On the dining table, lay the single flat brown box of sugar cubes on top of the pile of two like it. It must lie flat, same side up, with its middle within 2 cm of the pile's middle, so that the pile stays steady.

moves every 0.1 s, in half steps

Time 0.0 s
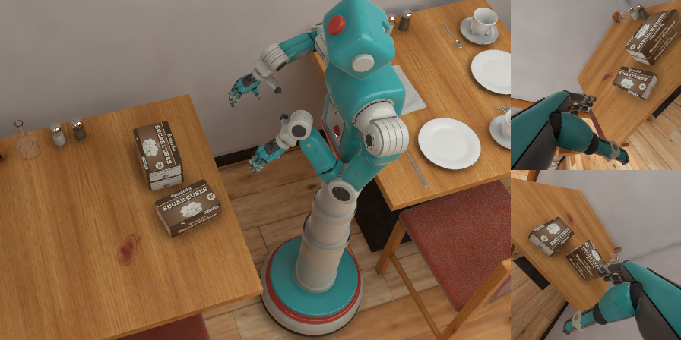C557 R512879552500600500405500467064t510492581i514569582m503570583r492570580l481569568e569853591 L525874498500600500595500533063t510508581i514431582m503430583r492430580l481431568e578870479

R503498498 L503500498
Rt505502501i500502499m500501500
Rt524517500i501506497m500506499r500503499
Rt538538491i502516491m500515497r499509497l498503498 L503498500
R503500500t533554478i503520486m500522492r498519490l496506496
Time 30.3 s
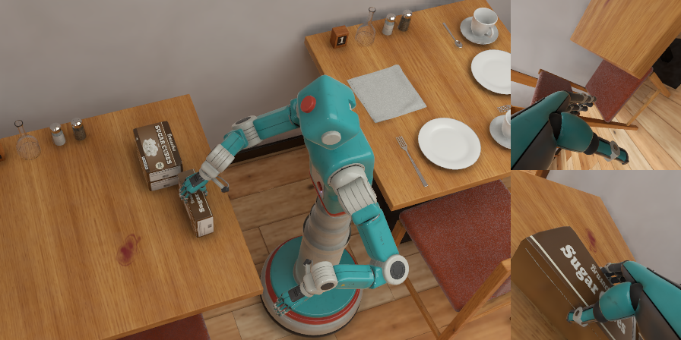C557 R477924499499600500408499460050t511500583i513559583m502559583r492559581l481559572e516912549 L544938425500600500594500533063t510508581i514431582m503430583r492430580l481431568e611917443

R504474502t498537494m501486497l501496501
R501474502
Rt496537494i501476496l502496501
hold
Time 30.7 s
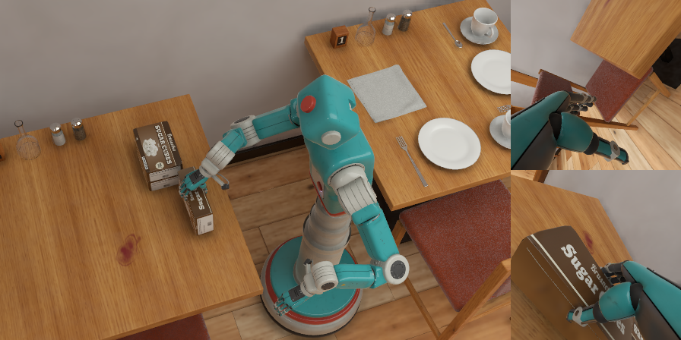C557 R477920498499600499408498460049t512500583i513559583m503559583r492559581l482559572e515910549 L544938425500600500594500533063t510508581i514431582m503430583r492430580l481431568e611917443

hold
R502482503
R504466505
R504446505500502500500t496537495i500477497
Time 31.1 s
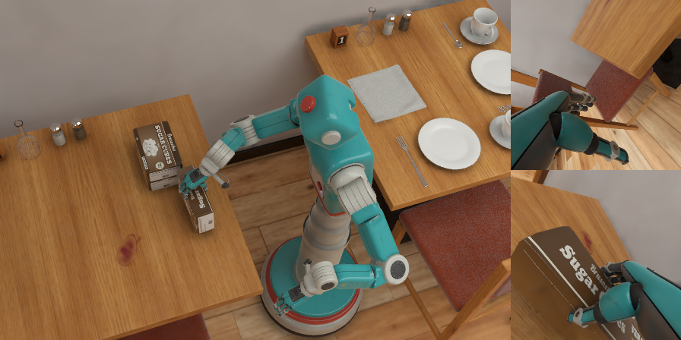C557 R477917499499600499408499460049t510500583i514559583m503559583r492559581l482560571e514909548 L544938425500600500594500533063t510508581i514431582m503430583r492430580l481431568e611917443

R502432506
R501422504500502500500
R501420504500504500500
R499418508e482450489
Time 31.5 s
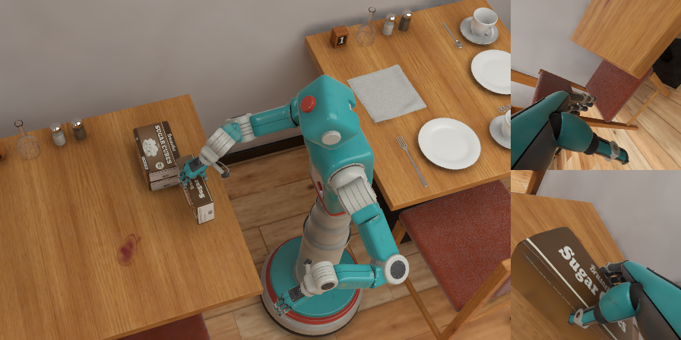C557 R477903499499600499407499462049t509500583i514559583m503559583r492559581l482560571e511901545 L544938425500600500594500533063t510508581i514431582m503430583r492430580l481431568e611917443

R492424516500502500500e482442506
R473444538500502500500e486446531
R454466558500504503500e494462548
R443484571
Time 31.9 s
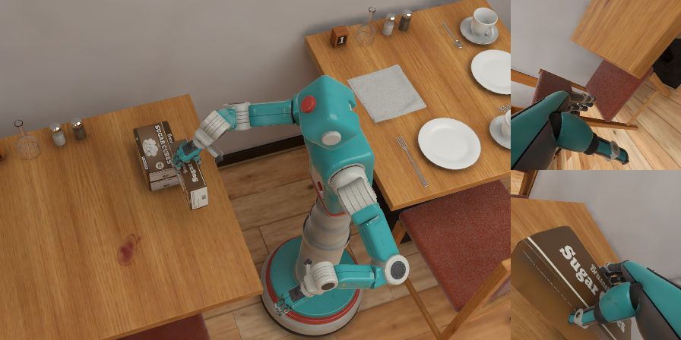C557 R473893504499600499407498463049t509500583i514559583m503559583r492559581l482560571e508891550 L544938425500600500594500533063t510508581i514431582m503430583r492430580l481431568e611917443

R440492573
R439496572500502500500
R441496570m500487498l499496501
R442496572500504503500
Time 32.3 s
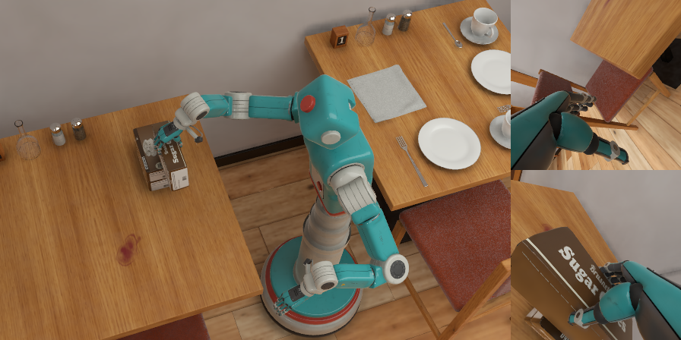C557 R459893519498600499406498465049t509500583i514559583m503559583r492559581l483560571e508889557 L544938425500600500594500533063t510508581i514431582m503430583r492430580l481431568e611917443

R442494572
R445494567
R451494558501502502500
R464494542
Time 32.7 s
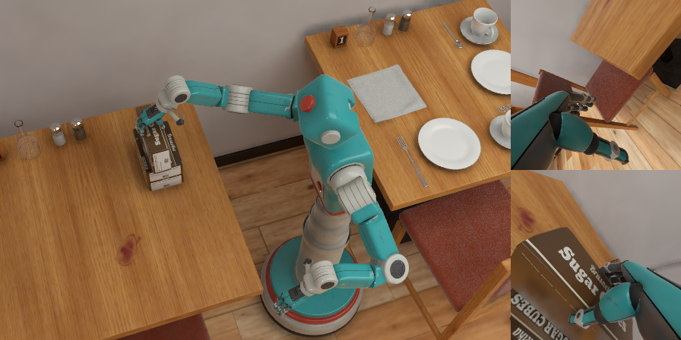C557 R446893534497600498406497467049t508500583i514559583m503559583r492559581l482560571e508883557 L544938425500600500594500533063t510508581i514431582m503430583r492430580l481431568e611917443

R482494526
R497494510t499536495l500495501
R504492502
hold
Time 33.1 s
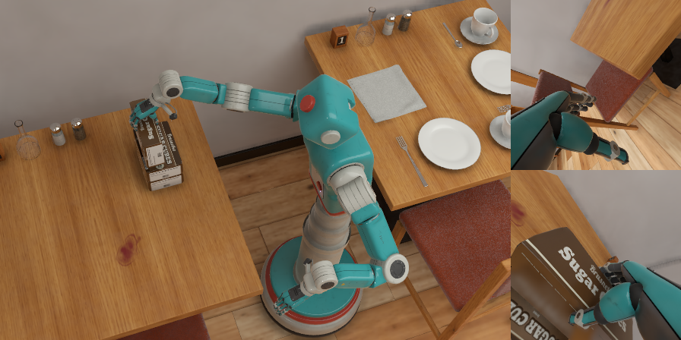C557 R441893539497600499406497467049t508500583i514559583m503559583r492559581l482560571e507879556 L544938425500600500594500533063t510508581i514431582m503430583r492430580l481431568e611917443

hold
R509494498
hold
R506494498498500504500
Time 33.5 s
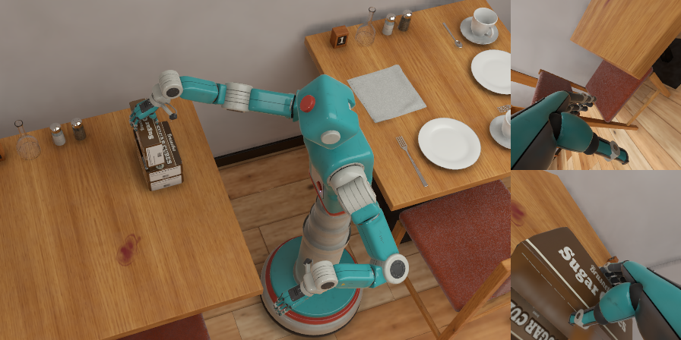C557 R441893539497600499406497467049t508500583i514558583m503559583r492559581l482560571e507879556 L544938425500600500594500533063t510508581i514431582m503430583r492430580l481431568e611917443

R502494496497500512500t500536495
R498496497495500519500
R495498496494500522500
R498500497493500523500
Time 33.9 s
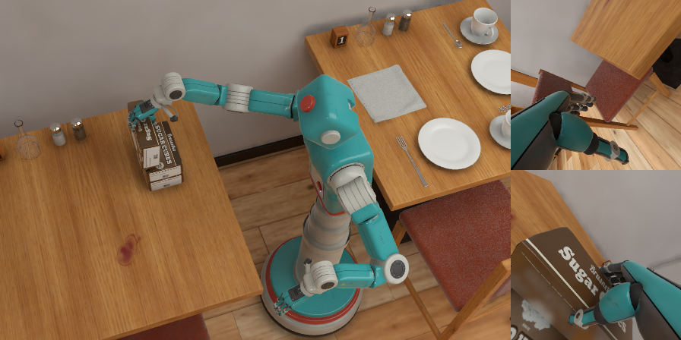C557 R439894538485599495407485467049t509499583i514558583m503558583r492559581l482560571e508884559 L544938425500600500594500533063t510508581i514431582m503430583r492430580l481431568e611917443

R507502500491500524500
R518504504489500528500
R529504508489500531500
R536502511490502533500
